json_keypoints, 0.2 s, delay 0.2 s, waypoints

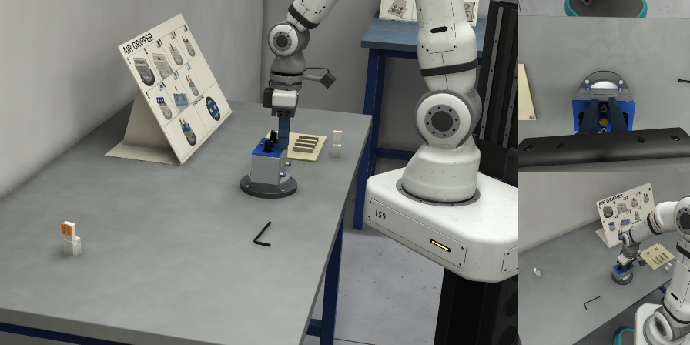R 230 -286 108, 0 0 -100, 69 73 0, 15. Base. Camera 1235 954 681, -56 -74 -37, -81 59 4
{"arm": {"points": [230.1, -286.5, 228.4, 218.1, -299.0, 108.4, 242.1, -273.6, 108.4]}, "base": [0.0, 0.0, 0.000]}

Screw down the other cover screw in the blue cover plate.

{"arm": {"points": [229.3, -291.1, 228.4, 232.7, -307.8, 108.3, 226.0, -273.6, 108.4]}, "base": [-0.7, -0.1, 0.001]}
